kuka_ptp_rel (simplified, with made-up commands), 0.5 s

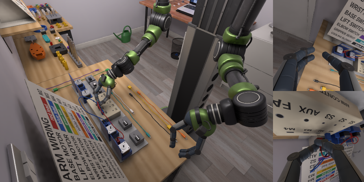R joints -16 -10 82 -65 -28 -34, 550 -99 891, 69 46 -55, -51 85 7, 0, tips 0 -6 142, 12 -3 143, -12 14 148. L joints 39 -13 112 61 -90 62, 464 338 1017, 59 -2 -81, 25 -94 21, 19, tips 0 18 145, 12 -18 146, -12 -17 146. Torso joints 795. Base. Camera 722 448 1502, -43 -58 -70, -81 58 2

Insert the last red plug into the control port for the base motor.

R: PTP_REL {A1 -0.02, A2 0.36, A3 -1.55, A4 -2.08, A5 0.45, A6 2.35}
L: GRIP(18.8)
